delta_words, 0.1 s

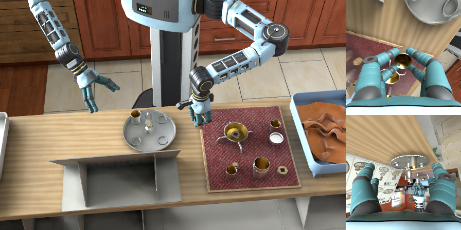R -262 1414 1215, 58 71 -40, 56 0 83, 112, tips 19 -66 131, 19 66 131, -19 66 131, -19 -66 131. L 102 1409 1109, 1 100 1, -36 0 93, 12, tips 19 13 130, 19 -15 130, -19 -15 130, -19 14 130. Base. Camera 1525, 0 78 63, 100 0 0

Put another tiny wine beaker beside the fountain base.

R right 0 tipaway 0t500500500i500500500m500500500r500500500 L left 58 up 1 near 21 ccw 1 close 12t499494498i501510497m501510496r501491497 B500500500
